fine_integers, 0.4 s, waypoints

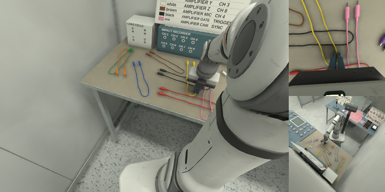R 383 -177 14, 14 -10 -98, -57 -82 0, 3. Base. Head -10 49. Camera 0 137 475, 64 -11 -76, -17 -98 0
38266,-17717,1402,29353,-9244,2613,254,0,0,0,-1748,8594

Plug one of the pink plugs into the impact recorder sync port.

39416,-18232,7898,29125,-9834,2618,36,-17,0,1,-1748,8594
